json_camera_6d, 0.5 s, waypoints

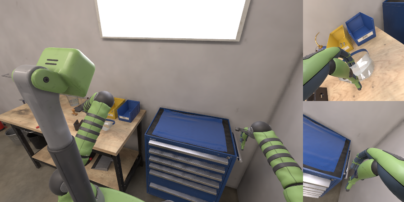R 561 266 866, 5 84 54, 48 -49 72, 51, tips 14 8 146, 23 74 144, 6 73 144. L -446 205 1237, -1 90 43, -26 42 -87, 52, tips 15 -8 147, 23 -75 144, 6 -77 144. Camera 1761, -1 -88 -48
{"right": {"position": [0.561, 0.266, 0.866], "rotation": [-0.874, -0.228, 0.429, 0.484, -0.491, 0.725], "gripper": 0.051, "thumb": [0.014, 0.008, 0.146], "index": [0.023, 0.074, 0.144], "middle": [0.006, 0.073, 0.144]}, "left": {"position": [-0.446, 0.205, 1.237], "rotation": [0.967, 0.117, -0.228, -0.256, 0.419, -0.871], "gripper": 0.052, "thumb": [0.015, -0.008, 0.147], "index": [0.023, -0.075, 0.144], "middle": [0.006, -0.077, 0.144]}}

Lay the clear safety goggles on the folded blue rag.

{"right": {"position": [0.561, 0.266, 0.866], "rotation": [-0.874, -0.229, 0.429, 0.484, -0.491, 0.724], "gripper": 0.051, "thumb": [0.015, 0.008, 0.145], "index": [0.023, 0.074, 0.144], "middle": [0.006, 0.073, 0.144]}, "left": {"position": [-0.442, 0.133, 1.197], "rotation": [0.966, 0.117, -0.229, -0.257, 0.418, -0.871], "gripper": 0.038, "thumb": [0.015, -0.019, 0.148], "index": [0.022, -0.065, 0.142], "middle": [0.006, -0.071, 0.143]}}
